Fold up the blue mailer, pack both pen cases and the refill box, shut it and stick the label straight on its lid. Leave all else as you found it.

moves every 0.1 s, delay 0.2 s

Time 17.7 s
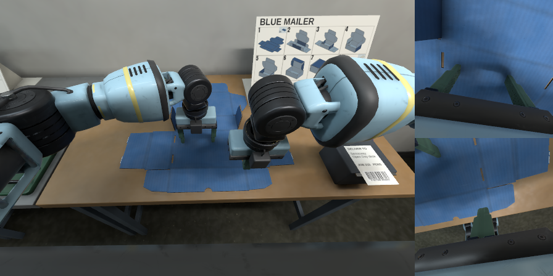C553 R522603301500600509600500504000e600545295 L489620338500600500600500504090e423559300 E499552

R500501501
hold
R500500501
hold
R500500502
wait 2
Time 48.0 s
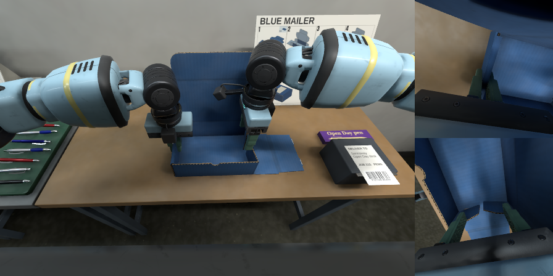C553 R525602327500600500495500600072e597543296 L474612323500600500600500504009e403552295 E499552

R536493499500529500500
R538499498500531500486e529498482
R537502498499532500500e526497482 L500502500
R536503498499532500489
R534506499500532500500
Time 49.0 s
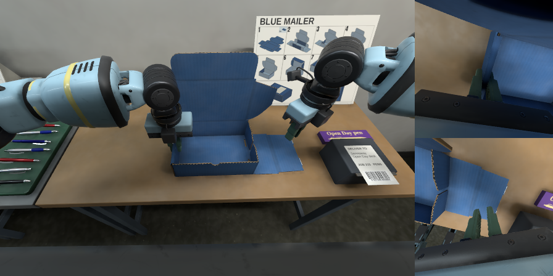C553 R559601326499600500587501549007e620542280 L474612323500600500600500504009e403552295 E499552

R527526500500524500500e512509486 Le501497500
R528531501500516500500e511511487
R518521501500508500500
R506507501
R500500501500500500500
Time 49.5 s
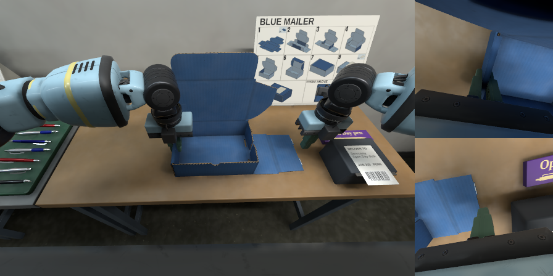C553 R573614326500600500600500506000e627546273 L474612323500600500600500504009e403551295 E499552

hold
R500502500
R501513499
R502524498
R501523498
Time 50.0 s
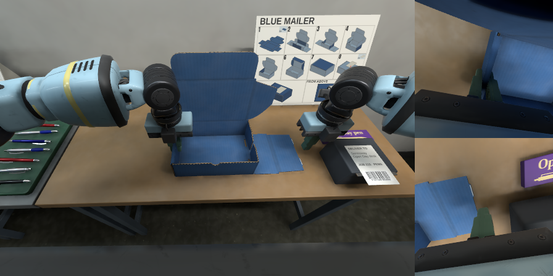C553 R574615327500600500600500505000e628547272 L474612323500600500600500504009e403551295 E499552

R500514499
R500510500
hold
hold
R493507500
R487503499
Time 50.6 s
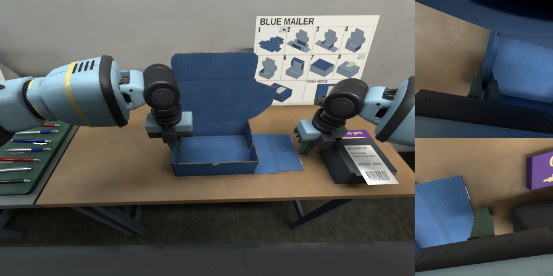C553 R574621326500600500600500505000e628550273 L474612324500600500600500505009e403552296 E499552

R485499499500500501500
R491495500
R495491501
R496490500
R494490500
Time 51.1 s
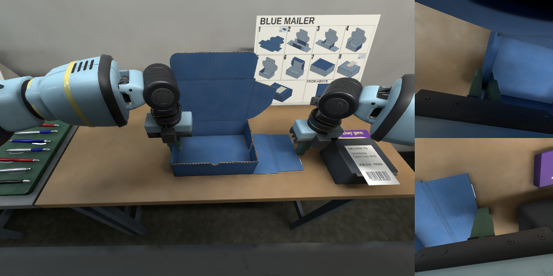C553 R571620326501600500600499505000e626549274 L474612323499600500600501505009e403551295 E499552

R493490500500500502500
R490489500500500504500
R488489500500500507500
R485490500500500513500e505498493
R482492499499500518500e508501489
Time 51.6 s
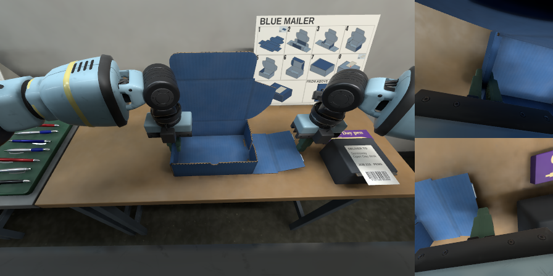C553 R569614326498600500600502505000e626548274 L473612324499600500600501505009e403551295 E499552

R479494499499499520500e507503491
R476498499499499521500
R474501499499500520500
R479497500500501519520
R481488499500500514500
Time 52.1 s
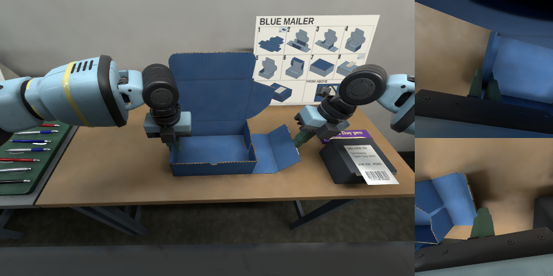C553 R561610325471596498595529505000e630549270 L473612324499600500600501505009e403551295 E499552

R481478499500500510534
R481480500500500507500
R484487500499500506526
R486493500499500505500
R484497500500500505521
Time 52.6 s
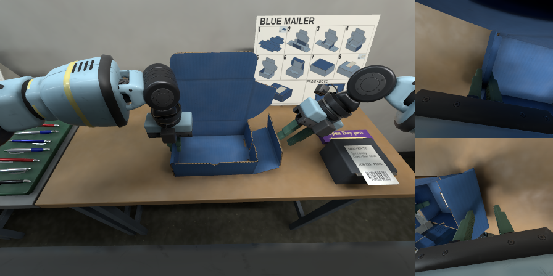C553 R550602325448586498586552504047e630550269 L474612323499600500600501505009e403551295 E499552

R472500500500500506500
R461503500500500506486e487504516
R463505502500500504500e485503518
R473505504500500502500 L501503500
R486504503500500501500
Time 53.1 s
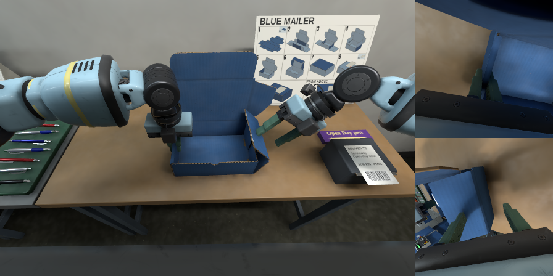C553 R537602325440580497580560504075e627552273 L474612324499600500600501505009e403551295 E499552

hold
hold
hold
hold
hold
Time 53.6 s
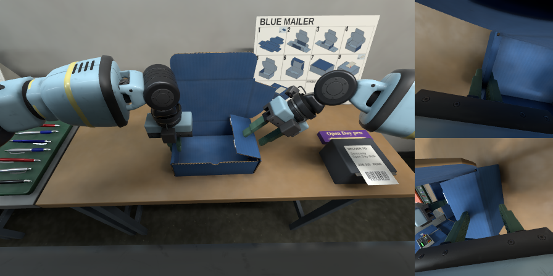C553 R530603325438578497578562504060e623554277 L474612324500600500600500505009e403551295 E499552

R494505502500500492492
R488508502500500484500
R489511503500500481500
R495514504501501481500
R498516506506502481500e478486518
R500516509512503481492
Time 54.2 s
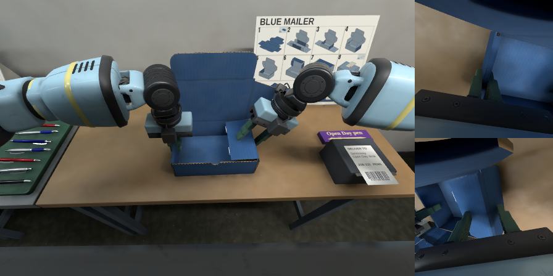C553 R526606326457590498590544504052e616550284 L474612324500600500600500505009e403551295 E499552

R503514512518504480500
R505512513523504479494
R509507514526503479500
R512504513526501480496
R513502510525499482500
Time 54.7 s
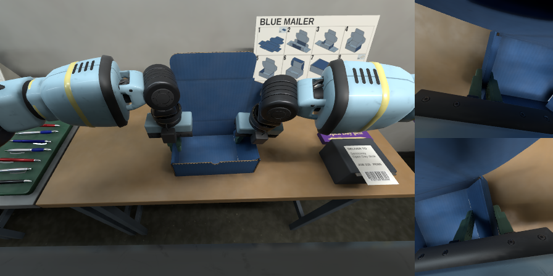C553 R527613331493595529600506505039e605544293 L474612324500600500600500505009e403552295 E499552

R514501506522498485500e488499506
R516502504513499491500e497499501
R516504504505500496500
R514508503
R510511502
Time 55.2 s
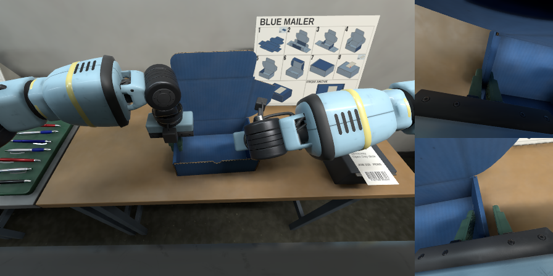C553 R533614335511578562598481506037e599543296 L475612324500600500600500506009e404552296 E499552

R507514502
R507517502
R508519502
R508519502
R508518502
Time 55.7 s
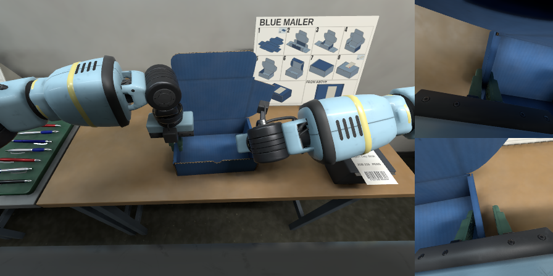C553 R534616335510578562598482506036e600545296 L475612324500600500600500506009e404552296 E499552

hold
hold
hold
R501508501
R495500499500501499505e492498504
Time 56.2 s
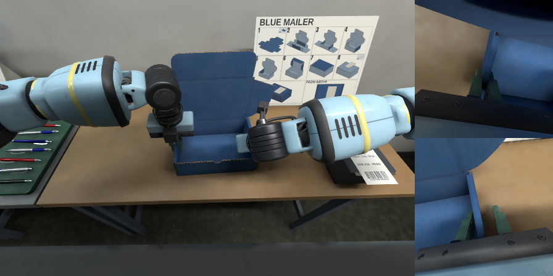C553 R534617335511579561598482506036e600545296 L475612324500600500600500506009e404552296 E499552

R492492495491502505500e499490500
R492486491481503509500e508488495
R496486489474503508500
R498490489471502506503
R498493488470502505500
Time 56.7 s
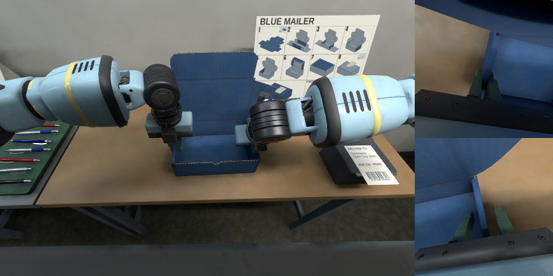C553 R531613331506590542599491505041e601541295 L474612324500600500600500505009e403552295 E499552

R498493489473501505500
R498495493483500503500
hold
hold
hold
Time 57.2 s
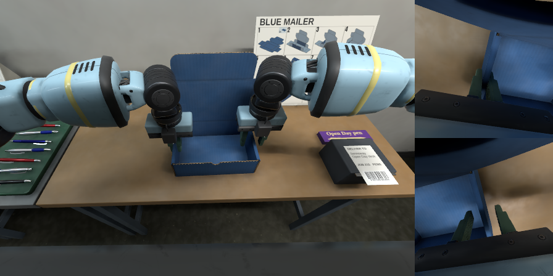C553 R530609326500600500600500505044e600541295 L474612324500600500600500505009e403552295 E499552

hold
hold
R500500499
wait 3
L500503500500500500510
L500503500500500500506
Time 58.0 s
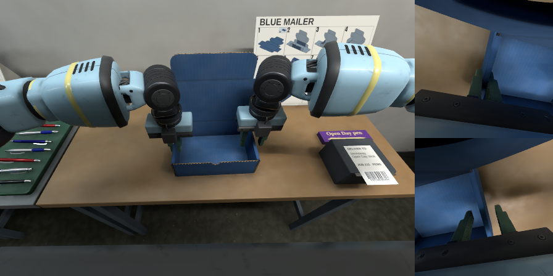C553 R530609326500600500600500505044e600541295 L474612324500600500600500505009e403552295 E499552

hold
L500499500
L500499500500501500515
hold
hold
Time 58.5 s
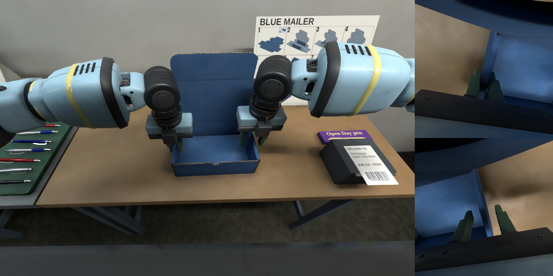C553 R530609326500600500600500505044e600541295 L474613324500600500600500505016e403552295 E499552

hold
R500494499 L501491499500500500507
R500483497 L501477498
R500475495e503485497 L502467497500500500507
R500473495e502483497 L502465496
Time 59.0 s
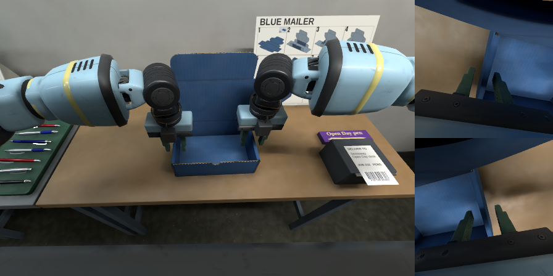C553 R530607325500600500600500505044e601540295 L474610323500600500600500504037e403551295 E499552

R500480497 L502473496
R500491498 L500488498
hold
hold
hold
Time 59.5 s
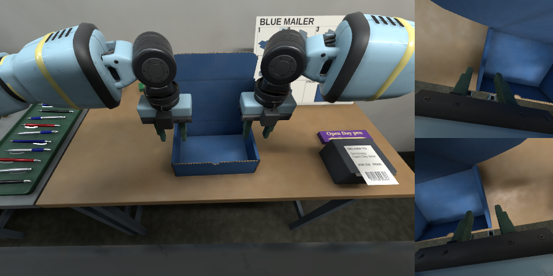C553 R530597324500600500600500505044e602534293 L475597322500600500600500504044e403544295 E499552

hold
hold
L500500499
L500499498
hold
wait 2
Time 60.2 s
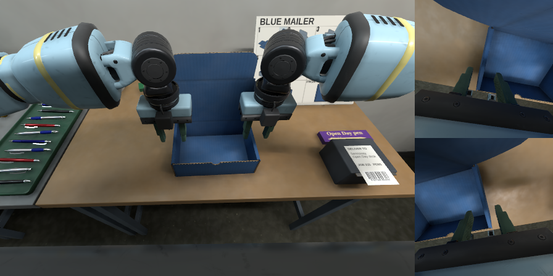C553 R530597324500600500600500505044e602534293 L475597321500600500600500504044e403544295 E499552

R524498505500488500503 L484499492500509500500
R549497510500476500506 L468497483500518500500
R558498510500472501500 L462495480500520500500e464497480
R557499510500471500503 L462495480500521500500e464496477
R557499511500470499500 L462496480500521500500e465498475
R556500511500470500503e526503475 L462497481500521500500e467499473
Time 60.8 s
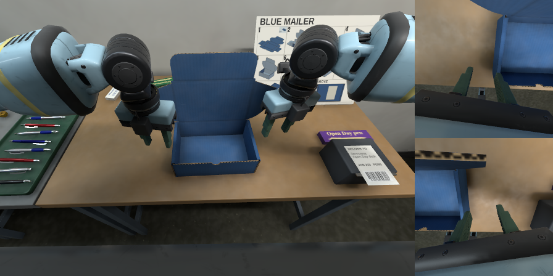C553 R547596327499600500594501533050e613536286 L464595315500600500599500483044e392544289 E499552

R556500511501471500500e523502475 L462496481499521500500
R557499511501471500503 L462494480500520500500
R557501510500470499500 L462496480500520501500
R556501510500470499503 L462497480499521501500
R556500511501471500500 L463496481499521500500
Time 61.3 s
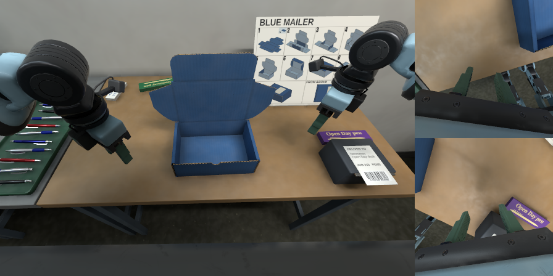C553 R582596334499600500557501582059e629540271 L441593303501600501582500442044e369543269 E499552

R556500511501471500503e508502489 L463496481500521500500
R557500511501470499500e505498492 L462495480500521501500
R552499510501472499500 L465496481500519501500
R532499506501483499500 L479497489500512500500
R510502502500494499500 L493500497
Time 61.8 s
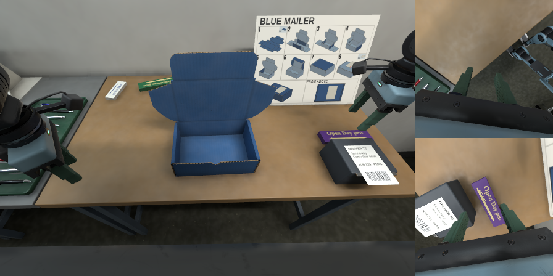C553 R610596339499600500510500599065e632540265 L422590293500600500556500417044e359544250 E499552

hold
hold
hold
hold
R500499500
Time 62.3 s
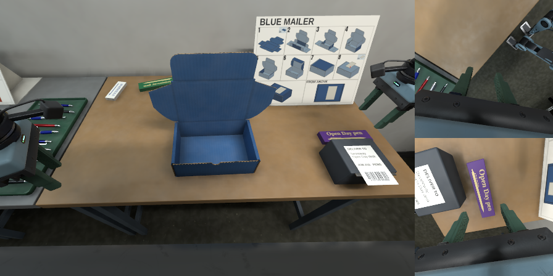C553 R618596341500600500495500600065e633540265 L417590290500600500547500412044e356544244 E499552

hold
hold
R499500499
hold
R500500500
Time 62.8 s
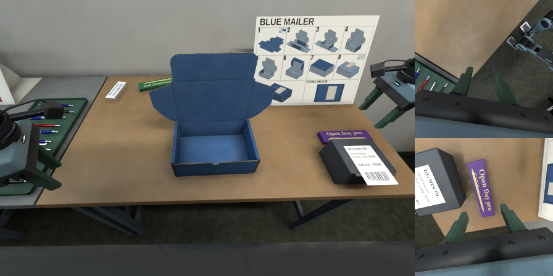C553 R618596341500600500495500600065e633540265 L417590290500600500547500412044e356544244 E499552

R502511501
R505531502
R506543502
R505542502
R503535502
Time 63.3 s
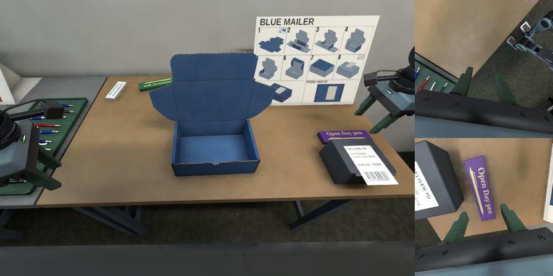C553 R619605342500600500495500600065e633543265 L417590290500600500547500412044e356544244 E499552

R501529501
R500520500
hold
hold
R500499500500500500466
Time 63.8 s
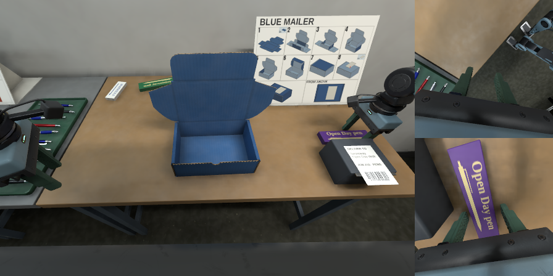C553 R620621342500600500495500600065e631549267 L417590290500600500547500412044e356544244 E499552

R500500500
hold
hold
hold
hold
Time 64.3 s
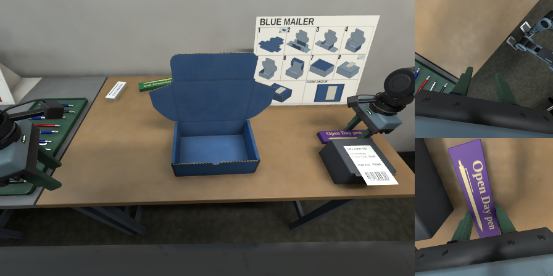C553 R620621342500600500495500600043e631549267 L417590290500600500547500412044e356544244 E499552

R489476503e499487502
R475454505
R460453505
R449465504
R442476500
R439484495e487490516
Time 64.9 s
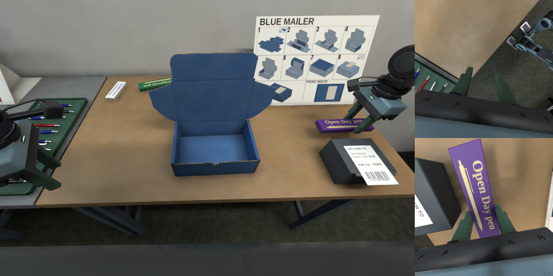C553 R608604344500600500495500600043e629542271 L417590290500600500547500412044e356544244 E499552

R438489488e488491514
R439492483500499501500e489494512
R440496479e487496514
R441498477e484495516
R441500475e481496518
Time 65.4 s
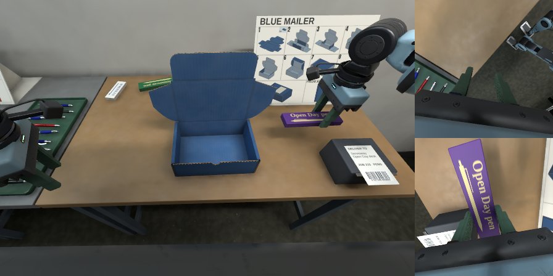C553 R577597339500600500494500600043e624539277 L417590290500600500547500412044e356544244 E499552

R441498475e477495520
R441500476e472498523
R440499479e466498525
R439499484e459495526
R437499490e452495526
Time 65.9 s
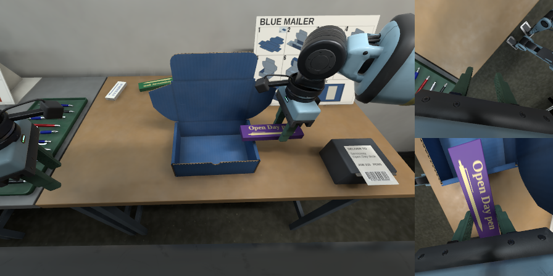C553 R544596325500600501494499600043e612536287 L417590290500600500547500412044e356544244 E499552

R437499498e445498525
R441498503e447499520
R464499503
hold
R501499501
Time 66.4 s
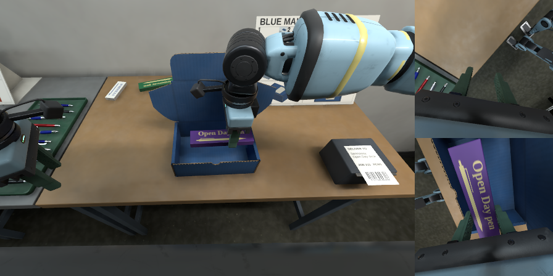C553 R508595321500600500494500600043e583534301 L417590290500600500547500412044e356544244 E499552

hold
hold
hold
hold
R501500501
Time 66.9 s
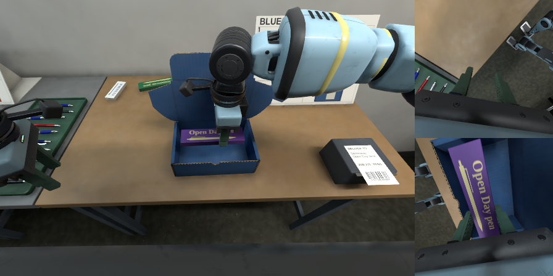C553 R507595321499600500494500600043e583534301 L417590290500600500547500412044e356544244 E499552

hold
hold
hold
R500521501
R500541503
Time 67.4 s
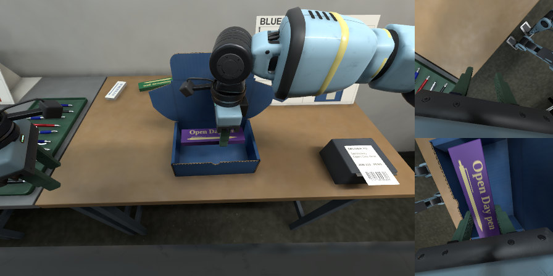C553 R508595321499600500494500600043e583534301 L417590290500600500547500412044e356544244 E499552

R500546503e496523503
R499540501500501500500e495519502
R500532499e496516501
R500523499500500500518
R500512500
